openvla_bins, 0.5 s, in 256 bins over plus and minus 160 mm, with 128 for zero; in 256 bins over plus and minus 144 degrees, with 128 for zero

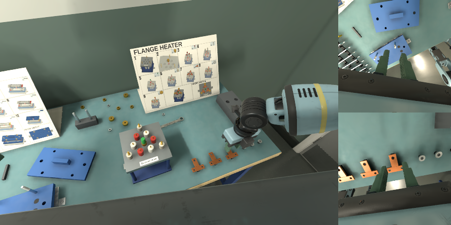R 246 134 617, 1 64 77, 94 -27 21, 34. L -431 103 385, 0 64 77, 91 32 -27, 25. Base. Head -7 50. Camera 613, 0 -64 -77

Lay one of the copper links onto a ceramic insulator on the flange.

127 142 145 128 128 128 78 128 128 128 128 128 128 58 128 128 128 128 128
